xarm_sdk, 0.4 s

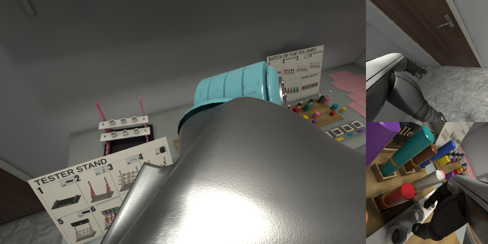R -94 -608 38, -18 11 -98, -51 -86 0, 22, tips 15 21 124, 15 73 125, 7 43 74. L 443 235 552, 0 0 -100, -100 0 0, 96, tips 15 12 123, 21 -106 124, 4 -106 125. Base. Head -71 50. Camera 47 -73 749, 21 -61 -76, -95 -32 0
right.set_servo_cartesian([-94.3, -607.7, 38.2, 179.9, 12.1, -30.4])
right.set_gripper_position(193)
right.move_thumb(15.4, 21.2, 124.3)
right.move_index(15.2, 72.6, 125.3)
right.move_middle(6.6, 43.4, 73.7)
left.set_servo_cartesian([443.0, 235.2, 551.7, 180.0, 0.0, -89.9])
left.set_gripper_position(850)
left.move_thumb(15.2, 12.0, 123.1)
left.move_index(21.2, -105.7, 124.2)
left.move_middle(4.1, -106.2, 125.3)
base.move(0.0, 0.0, 0.0)
head.move(-71.0, 49.5)

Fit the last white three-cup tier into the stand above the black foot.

right.set_servo_cartesian([-93.4, -607.4, 31.2, 179.8, 12.0, -30.3])
right.set_gripper_position(181)
right.move_thumb(15.4, 23.6, 124.3)
right.move_index(15.2, 70.1, 125.3)
right.move_middle(6.5, 43.6, 73.4)
left.set_servo_cartesian([442.8, 235.3, 551.5, 180.0, 0.0, -89.9])
base.move(-0.1, 0.1, 0.0)
